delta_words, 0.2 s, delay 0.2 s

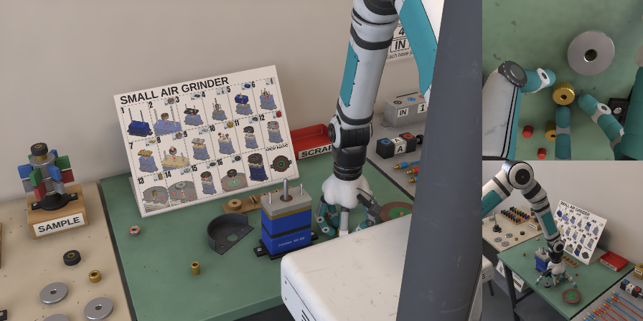R 192 759 914, 0 100 0, -87 0 49, 38, tips 0 -27 146, 107 -34 134, 16 22 146, -15 22 146, -105 -34 135. Base. Camera 775, -3 53 85, 100 5 0

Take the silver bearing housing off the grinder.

R left 1 up 15 tipaway 0 open 1t500500500i506497495m501501500r500500500l494498495 B500500500
